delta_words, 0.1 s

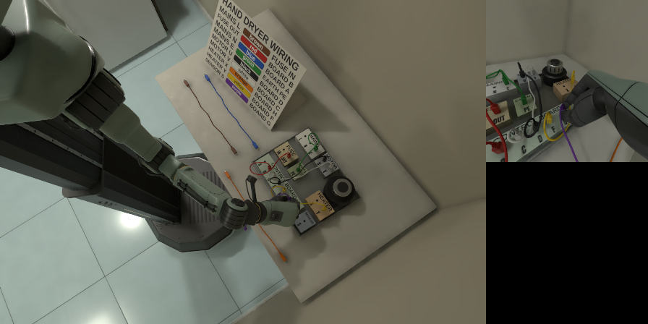R 69 1104 180, 20 89 41, 93 -5 -36, 0, tips 18 44 149, 22 68 151, 8 54 76, -14 52 67. Base. Camera 2045, -8 96 28, 100 8 0

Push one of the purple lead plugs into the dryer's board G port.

R right 1 away 1 tipaway 0t504530488i505470486m500500499r500500500 B500500500
